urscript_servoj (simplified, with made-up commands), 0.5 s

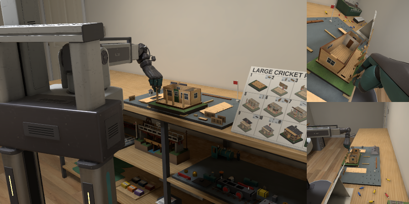R joints -5 84 84 -31 -100 117, 583 -57 106, 3 3 -100, -41 -91 -4, 0, tips 15 38 122, 15 65 123, 7 33 74, -8 29 67, -18 31 59. Torso joints 715. Base. Camera -1056 -818 550, 87 42 -27, 42 -91 -5
servoj([-0.0791, 1.4733, 0.084, -0.5438, -1.7536, 2.0491])
rq_move(255)
set_thumb([0.015, 0.038, 0.122])
set_index([0.015, 0.065, 0.123])
set_middle([0.007, 0.033, 0.074])
set_ring([-0.008, 0.029, 0.067])
set_little([-0.018, 0.031, 0.059])
set_torso([0.715])
set_base([0.000, 0.000, 0.0000])

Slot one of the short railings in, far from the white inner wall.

servoj([-0.0783, 1.4924, 0.083, -0.5459, -1.7696, 2.0384])
rq_move(243)
set_thumb([0.015, 0.031, 0.122])
set_middle([0.007, 0.036, 0.085])
set_ring([-0.009, 0.031, 0.076])
set_little([-0.018, 0.032, 0.069])
